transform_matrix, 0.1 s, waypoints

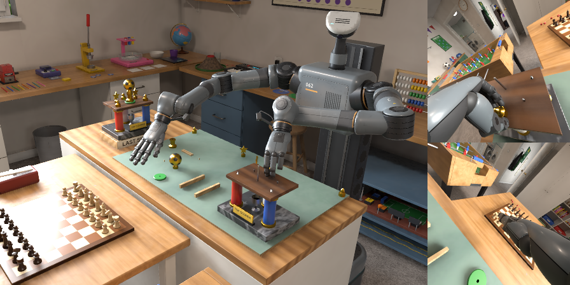R 736 -318 121, 0 0 -100, 97 25 0, 29, tips 59 103 74, 33 143 96, 6 153 101, -22 144 97. L 566 103 174, 3 1 -100, -86 -50 -3, 21, tips 17 -23 124, 25 -61 125, 6 -60 125, -13 -40 67. Base. Camera 1520 833 799, -63 -67 -40, -73 68 2
right matrix: -0.254 0.967 -0.002 0.736 0.967 0.254 -0.001 -0.318 -0.001 -0.002 -1.000 0.121; gripper: 0.029; thumb: 0.059 0.103 0.074; index: 0.033 0.143 0.096; middle: 0.006 0.153 0.101; ring: -0.022 0.144 0.097
left matrix: 0.504 -0.863 0.027 0.566 -0.864 -0.504 0.013 0.103 0.003 -0.029 -1.000 0.174; gripper: 0.021; thumb: 0.017 -0.023 0.124; index: 0.025 -0.061 0.125; middle: 0.006 -0.060 0.125; ring: -0.013 -0.040 0.067
base: 0.000 0.000 0.000

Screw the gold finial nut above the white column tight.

right matrix: -0.254 0.967 -0.001 0.735 0.967 0.254 -0.001 -0.319 -0.001 -0.001 -1.000 0.120; gripper: 0.027; thumb: 0.058 0.103 0.074; index: 0.033 0.143 0.097
left matrix: 0.312 -0.950 0.028 0.565 -0.950 -0.312 0.005 0.104 0.004 -0.029 -1.000 0.173; gripper: 0.016; thumb: 0.017 -0.028 0.123; index: 0.024 -0.056 0.124; middle: 0.006 -0.059 0.125; ring: -0.013 -0.040 0.066
